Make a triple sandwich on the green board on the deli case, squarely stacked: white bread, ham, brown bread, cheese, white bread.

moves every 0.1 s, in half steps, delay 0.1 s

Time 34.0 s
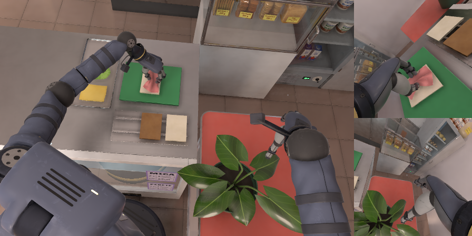C565 R578666315500600500553500585096t515488623i521606624m504606625r487607622l472604602e567623214 L493756415500600501402500520024t515473624i523434626m506434625r490458562l479461559e415713367

Lr500500502l500500501
Lr500500502
Lr500500502
hold
Lr500501501
hold
Lt500507500i500493500m500493500r500501501
Lt500515500i500484500m500484500
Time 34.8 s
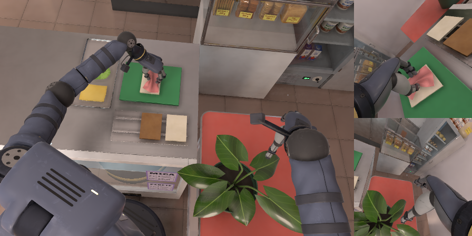C565 R578666315500600500553500585096t515488623i521606624m504606625r487607622l472604602e567623214 L493756415500600501402500520025t515473625i523434625m506434626r490459565l478461560e415713367

Lt500522500i500477500m500477500
Lt500526499i500477500m500474499
Li500484500
Li500490500
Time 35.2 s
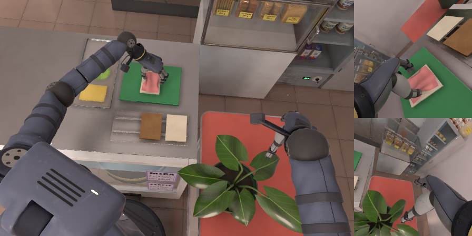C565 R578666315500600500553500585096t515488623i521606624m504606625r487607622l472604602e567623214 L493756415500600501402500520075t515498625i524408626m506407626r490460566l478461560e415713367

Lt500504500i500495500m500497500
hold
hold
hold
hold
